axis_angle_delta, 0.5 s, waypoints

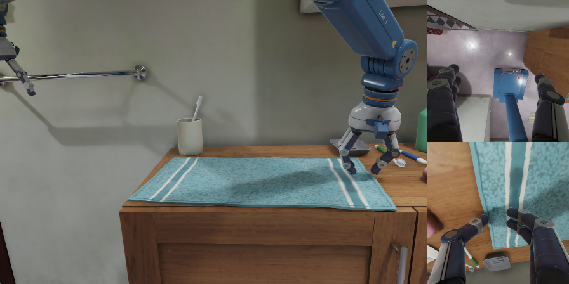R 503 -707 35, 21 4 -98, 14 99 7, 30, tips 0 -24 145, 12 23 146, -12 23 147. L 659 225 220, 0 0 -100, 0 -100 0, 126, tips 0 75 145, 12 -74 147, -12 -74 147. Camera -153 -452 267, 96 11 -25, 10 -99 -5

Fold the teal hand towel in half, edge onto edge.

right position: 0.0 0.0 -1.6; rotation: -0.34 -0.93 0.10 0.2; gripper: 2.9; thumb: 0.0 0.0 0.0; index: 0.0 0.0 0.0; middle: 0.0 0.0 0.0
left position: 0.0 0.0 0.0
